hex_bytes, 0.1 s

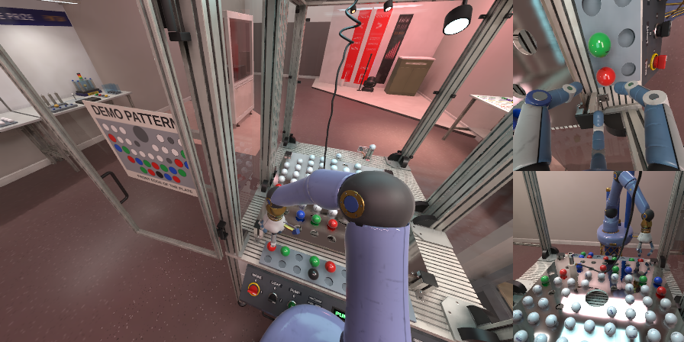R 69 676 401, 0 100 6, -89 2 -45, 54, tips 0 -35 147, 30 17 147, -30 17 146. Base. Head 20 39. Camera 779, 0 63 78, 100 0 0

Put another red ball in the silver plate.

8168158868008008009E1800800800800800800800800800800800800800800
